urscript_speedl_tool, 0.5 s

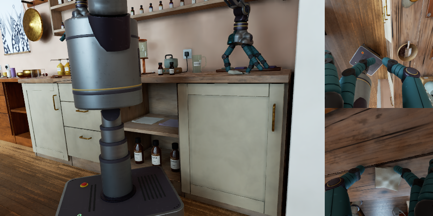R 480 59 1456, -3 100 6, 71 7 -70, 105, tips 0 -67 232, 37 165 206, 0 66 234, -37 159 211. L -558 -184 1719, -1 100 1, 61 0 79, 22, tips 0 27 232, 37 -160 210, 0 -24 234, -37 -164 207. Camera 992, -1 20 98, 100 5 0

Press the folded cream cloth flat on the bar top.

speedl(in_tool([0.000, -0.002, -0.033, 0.00, 0.00, 0.00]), a=5) # right
rq_move(123) # right
set_thumb([0.000, 0.000, 0.000]) # right
set_index([0.000, 0.000, 0.000]) # right
set_middle([0.000, -0.007, 0.001]) # right
set_ring([0.000, 0.000, 0.000]) # right
speedl(in_tool([0.000, 0.000, 0.000, 0.00, 0.00, 0.00]), a=5) # left
rq_move(227) # left
set_thumb([0.000, 0.000, 0.000]) # left
set_index([0.000, 0.000, 0.000]) # left
set_middle([0.000, 0.000, 0.000]) # left
set_ring([0.000, 0.000, 0.000]) # left
